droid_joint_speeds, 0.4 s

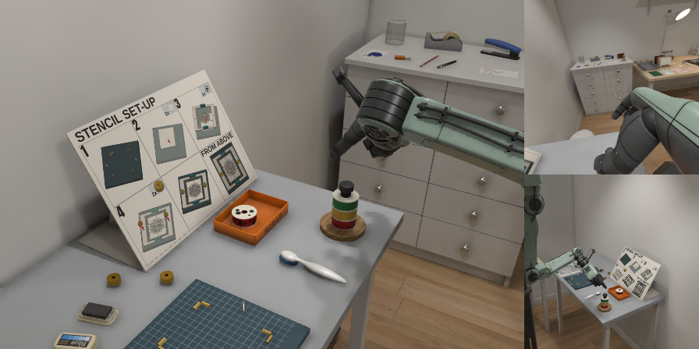R joints 13 -13 116 -51 -90 129, 389 -266 206, 46 -44 -77, -70 -71 -1, 53, tips 19 7 148, 20 106 150, 8 52 90, -13 49 80. Torso joints 825. Camera 422 639 658, 14 -85 -50, -99 -17 0

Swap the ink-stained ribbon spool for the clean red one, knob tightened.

done
